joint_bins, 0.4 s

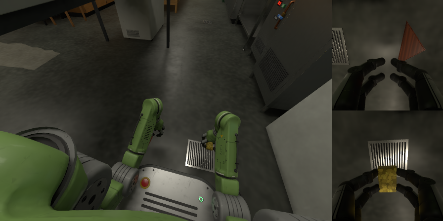R joints -5 -28 64 79 115 153 31, 420 -169 214, 1 0 -100, 1 100 0, 32, tips 18 -24 146, 18 24 146, -18 24 145, -18 -24 145. L joints -6 -29 67 76 117 151 34, 421 160 215, 0 0 -100, 0 100 0, 10, tips 18 13 147, 18 -13 147, -18 -13 147, -18 13 147. Torso joints 47. Base. Camera 104 18 886, 59 15 -79, 24 -97 0

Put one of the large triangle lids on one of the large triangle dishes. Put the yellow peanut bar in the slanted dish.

128 129 125 129 128 129 127 33 128 128 128 128 128 128 128 128 128 128 128 128 128 129 126 130 126 130 126 19 128 128 128 128 128 128 128 128 128 128 128 128 122 128 128 128
